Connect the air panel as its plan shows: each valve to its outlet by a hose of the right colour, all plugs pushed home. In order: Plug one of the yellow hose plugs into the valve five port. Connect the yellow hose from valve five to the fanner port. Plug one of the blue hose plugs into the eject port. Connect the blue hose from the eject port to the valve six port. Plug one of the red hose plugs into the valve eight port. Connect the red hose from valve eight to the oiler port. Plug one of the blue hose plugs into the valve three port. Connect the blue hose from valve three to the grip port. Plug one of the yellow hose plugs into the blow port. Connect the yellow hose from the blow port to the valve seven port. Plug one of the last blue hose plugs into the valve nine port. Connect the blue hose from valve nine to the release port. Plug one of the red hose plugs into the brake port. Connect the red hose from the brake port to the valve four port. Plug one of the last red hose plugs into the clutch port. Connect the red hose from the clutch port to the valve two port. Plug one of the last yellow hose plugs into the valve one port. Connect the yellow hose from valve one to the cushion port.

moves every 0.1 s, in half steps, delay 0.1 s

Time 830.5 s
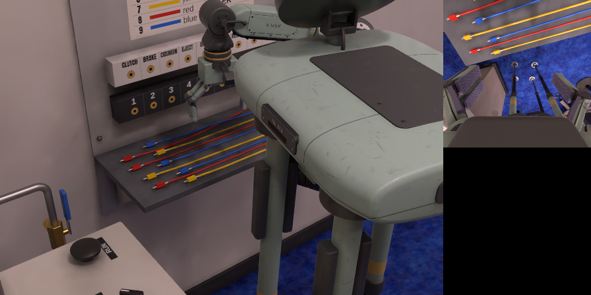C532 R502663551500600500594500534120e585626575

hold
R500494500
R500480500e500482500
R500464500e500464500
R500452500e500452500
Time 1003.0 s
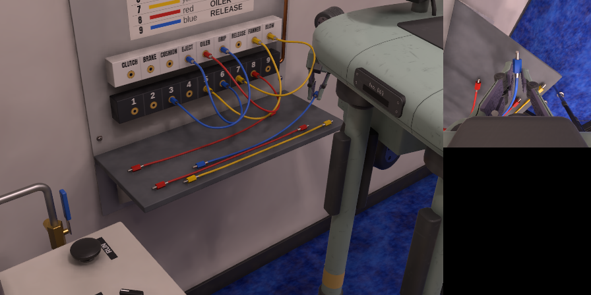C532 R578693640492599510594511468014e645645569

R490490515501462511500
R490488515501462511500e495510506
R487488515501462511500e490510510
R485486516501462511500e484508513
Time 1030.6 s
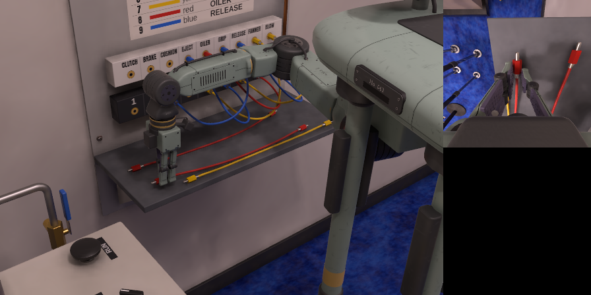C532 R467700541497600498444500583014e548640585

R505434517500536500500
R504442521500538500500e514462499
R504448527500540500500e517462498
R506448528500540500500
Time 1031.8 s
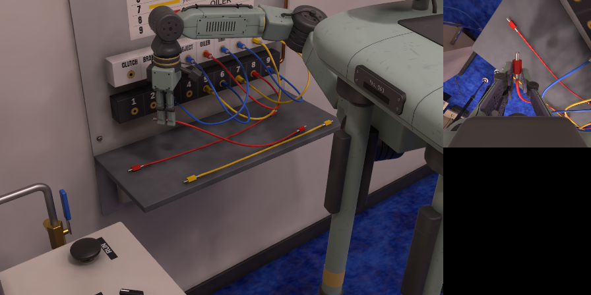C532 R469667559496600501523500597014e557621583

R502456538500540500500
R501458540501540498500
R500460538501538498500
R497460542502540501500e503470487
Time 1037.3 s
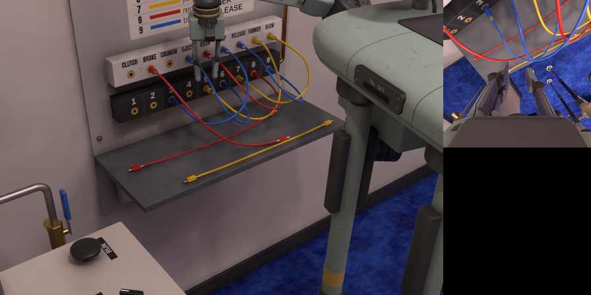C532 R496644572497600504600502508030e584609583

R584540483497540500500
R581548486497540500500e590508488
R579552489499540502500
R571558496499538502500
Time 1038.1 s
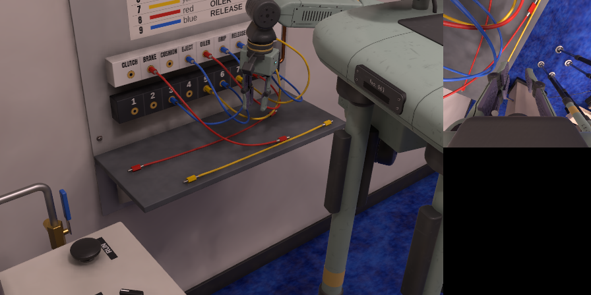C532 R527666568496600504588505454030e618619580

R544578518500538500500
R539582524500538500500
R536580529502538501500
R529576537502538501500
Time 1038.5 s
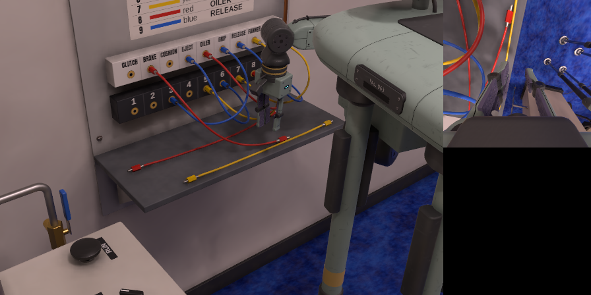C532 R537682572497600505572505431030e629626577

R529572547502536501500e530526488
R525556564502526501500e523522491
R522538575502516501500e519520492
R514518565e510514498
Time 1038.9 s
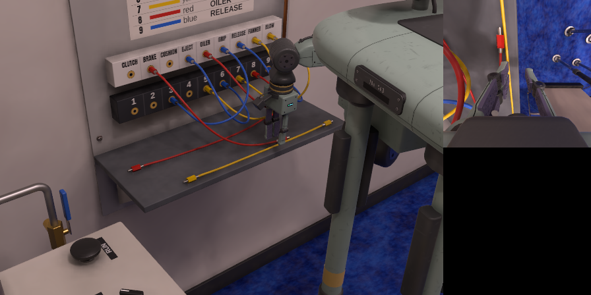C532 R543697582498600506553506415030e634631575

R508508548
R504500527
hold
hold
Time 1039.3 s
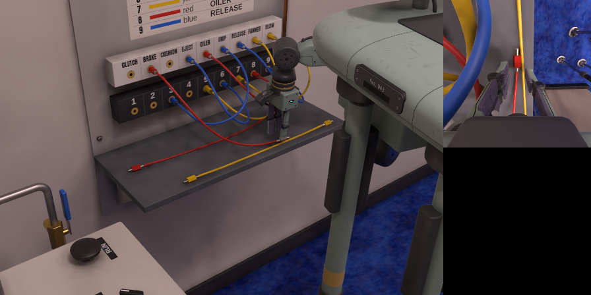C532 R545700592498600506550507414030e636634575

hold
R498502499496502499489
R500506500494502498500
R499512502493502496500
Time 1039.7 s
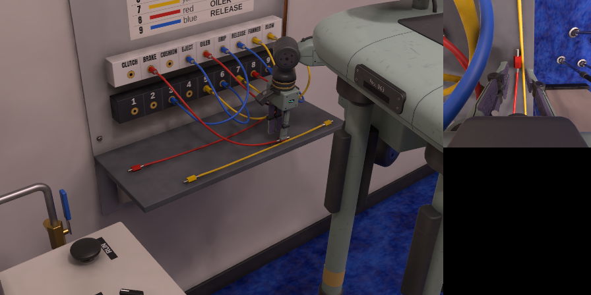C532 R545700592498600506550506414030e636634575

R500514503493502496500
R499516502
R500514503497500500500
R495510509
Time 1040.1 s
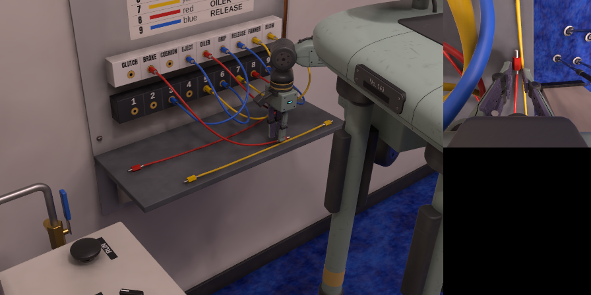C532 R545702593500600501549501413019e634635577

R490504518
R488500521
R488500521
R491500514
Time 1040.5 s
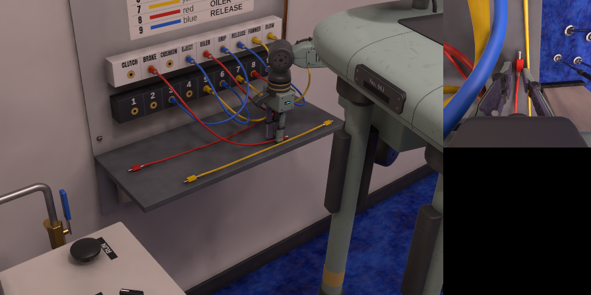C532 R543704596500600500549501413019e632637578

R496502505501500498500
R500506500505500491500
R500512497507500485500e470474512
R498510499507500488500e474480510
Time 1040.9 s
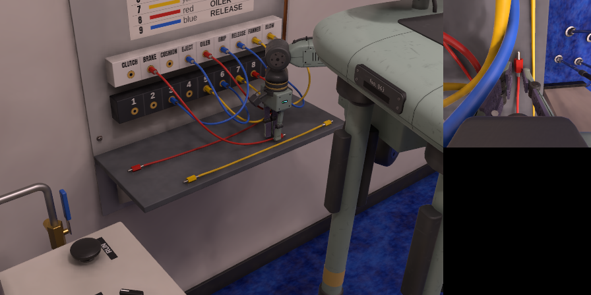C532 R542704597502600502549500413019e630636580

hold
hold
hold
R500500500500500500481
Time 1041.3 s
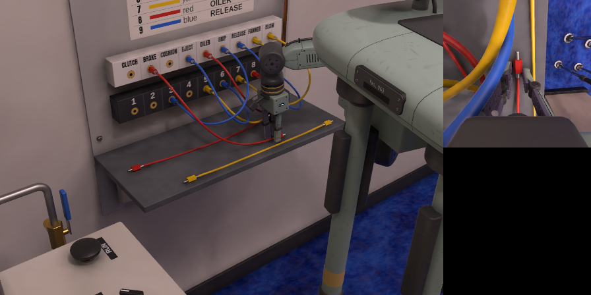C532 R542705597507600505549501413019e626634581

hold
hold
hold
hold
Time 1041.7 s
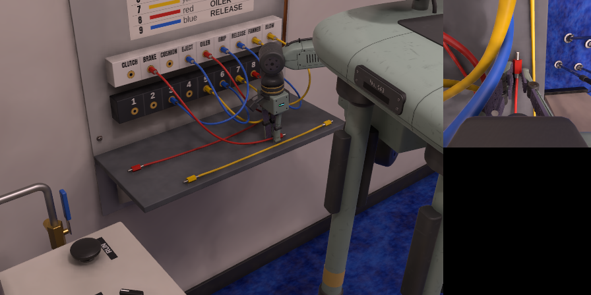C532 R542705597508600505549501413015e627634581

hold
hold
hold
R498490499497496500500
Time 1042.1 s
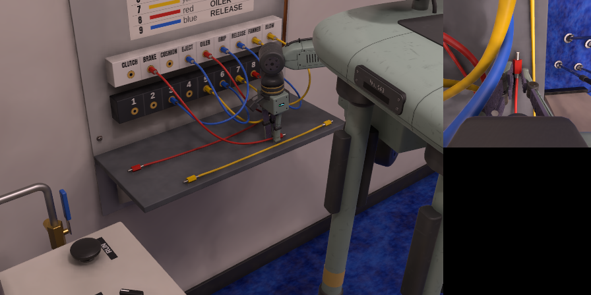C532 R542705597508600505549501413014e627634581

R498480496497490500500
R499476494500480500500
R499480492500470500500
R501486486500464500500
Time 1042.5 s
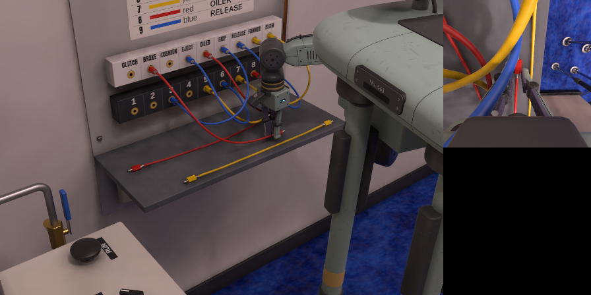C532 R542702596507600505558501419014e627633580

R502490481500462500500
R502494478500462500500e508494494
R501496480500462500500
R502498481500460500500
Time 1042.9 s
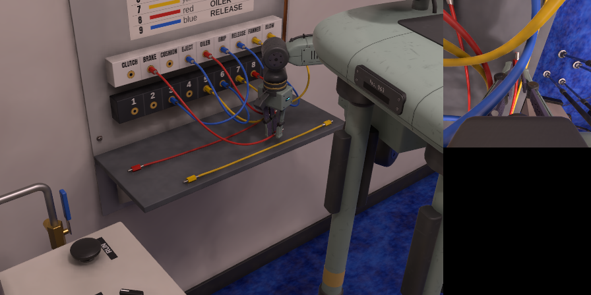C532 R542700592505600507578501437014e629633579

R502498481498460499500
R502500481498462499500
R502500481500462500500
R502500481500462500500
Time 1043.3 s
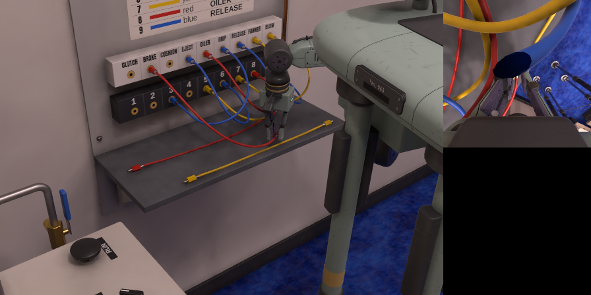C532 R543700588503600508592500462014e631634578

R502498481500460500500e509502495
R502498478500460500500e508498494
R503498474500462500500
R504498467500462500500
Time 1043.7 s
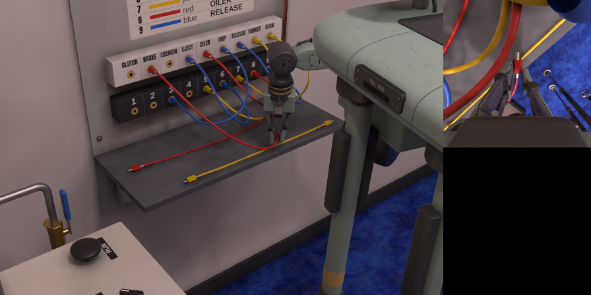C532 R543699584501600509599500489014e633634577

R499492460498464499500
R485478446498468499500
R468462438498474499500
R451446437497474500500
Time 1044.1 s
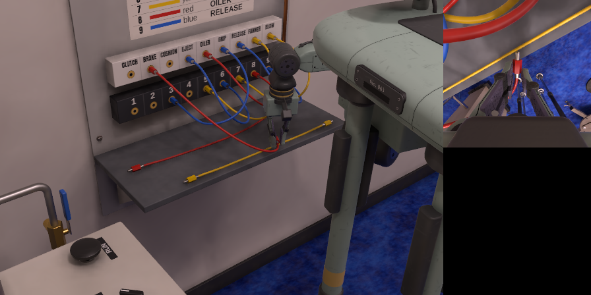C532 R542696574499600508599500514014e633635577

R436436442496472499500e426460530
R427430451496472499500
R424428461496474499500
R422426472498476499500
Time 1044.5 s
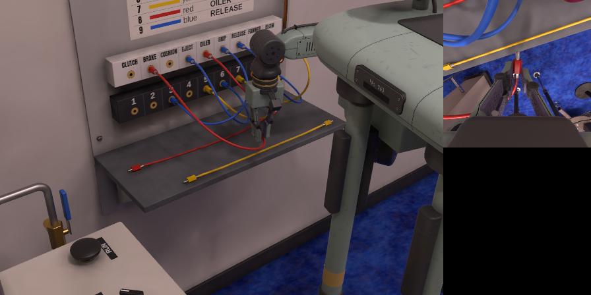C532 R528682563498600506594500533014e619627583

R421426482500478497500
R419422488504484493500
R420424497507490488500e392434490
R420422507511494486500
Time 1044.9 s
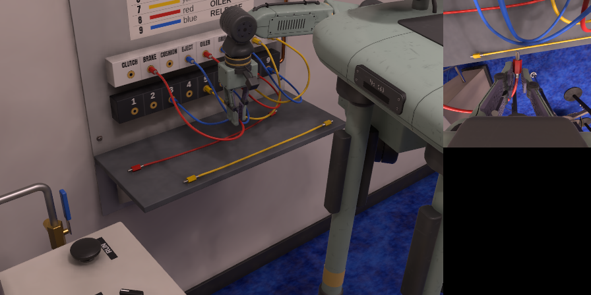C532 R512667560502600507589496545014e598618586

R421422515511494486500
R421426524511494486500
R421428534513494485500
R422434542514496486500
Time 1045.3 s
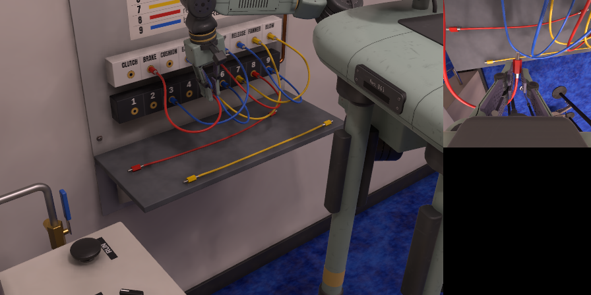C532 R495651563512598514586482548014e576606581

R423440550514496486500
R429454561513494487500e416484460
R437474570514494489500e431488461
R459506572513496490500e452502479
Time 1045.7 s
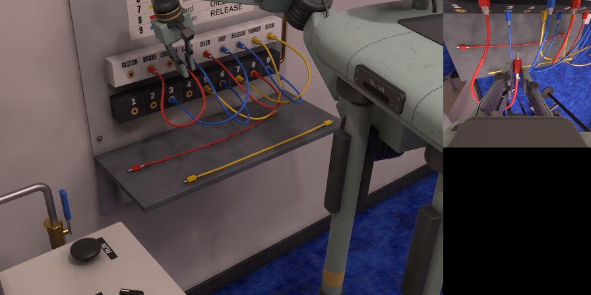C532 R480639574522595522581470550014e556602573

R483538569513496490500e474516500
R508572563514494489500e500526518
R524592556513494487500e514532527
R533600548512496489500e523534532
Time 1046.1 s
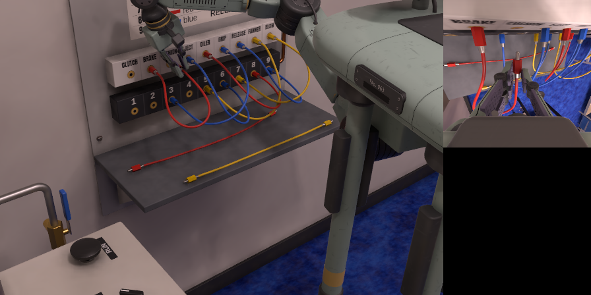C532 R477648587529590532577458549014e549604571

R534598543508498494500e525534533
R534596541504498495500e530534532
R530586540e527534530
R522568533500500500500e521528522
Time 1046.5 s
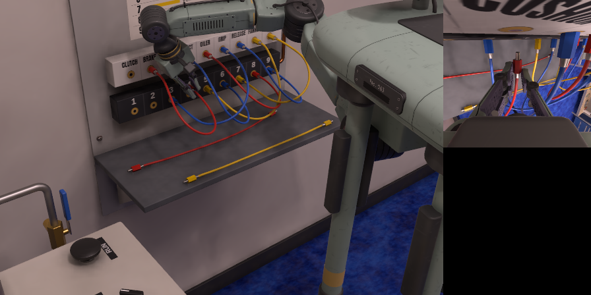C532 R484668596533587537573452548014e554611578

R514544524
R507522511
hold
hold
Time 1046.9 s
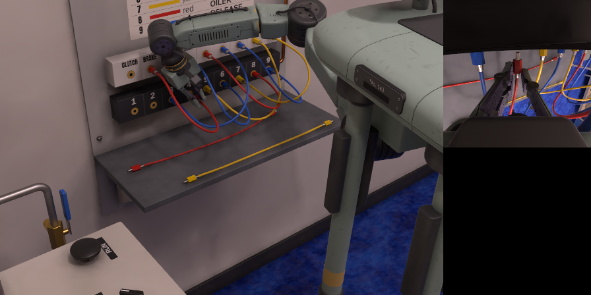C532 R487677600532587537574452548014e557616581

hold
R496498507497494497500
R493498512495490496500
R491500514495492496500
R494500511
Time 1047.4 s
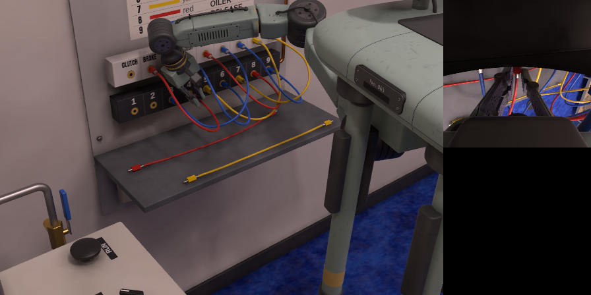C532 R486676601532588536571452552014e557616581

R495500509
R495500506502498501500
R495500506505496504500
R496498505507496504500
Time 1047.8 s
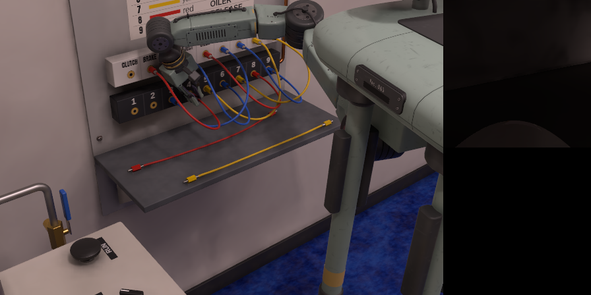C532 R485676603532588536570452553014e555617581

R495496503509494505500
R493496505509494508500
R491496508511494509500
R490494510509494508500
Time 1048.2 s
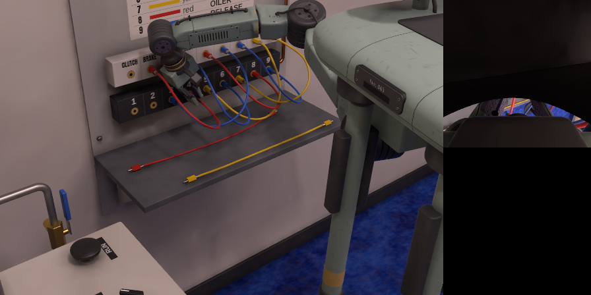C532 R485677604529587540570452553014e557616581

R488494511
R487494515
R486496517
R486496517
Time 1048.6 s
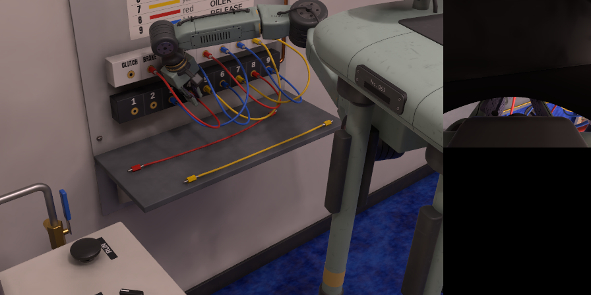C532 R484677605527586543569452553014e558616582

hold
hold
hold
R496498505503500503516
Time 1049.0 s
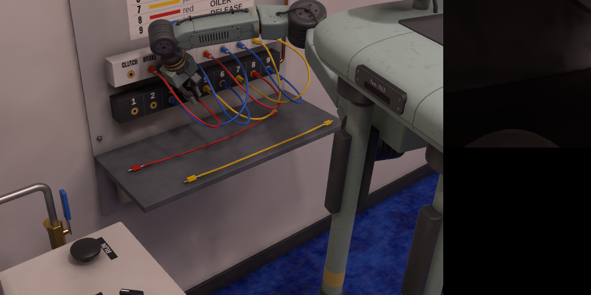C532 R484677605527586543569452554014e557617582

R500498500502500501500e503490497
hold
R501500498
hold
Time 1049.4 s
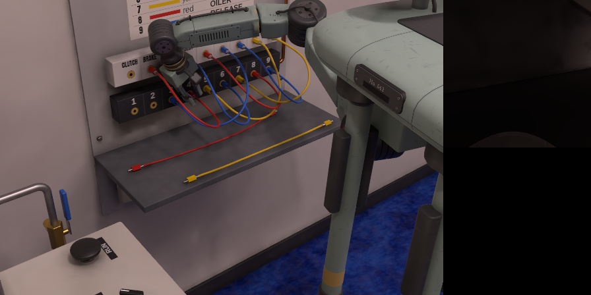C532 R484676605527586543570452553030e557615581

hold
hold
hold
R499486489
R496468476
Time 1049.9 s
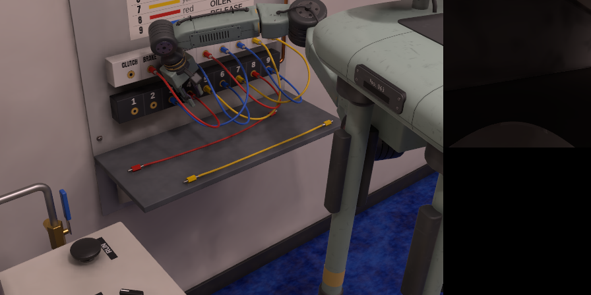C532 R484676605527586543570452553031e557615581

R489442460500498500500
R482426452499496502500
R480416452496486502500e495460475
R480414455492476504500e505458478
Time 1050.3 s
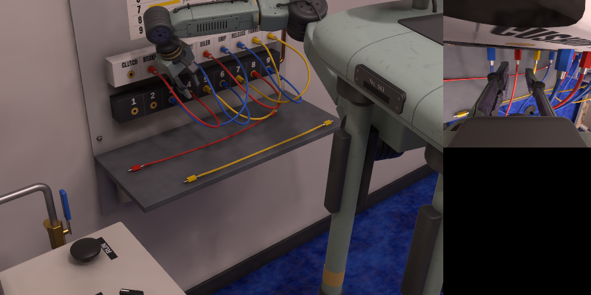C532 R481664597525587544569453555031e556611579

R477418458491468505500e509472486
R476422460489464504500e506496499
R473432457487464503500
R468442453487466503500
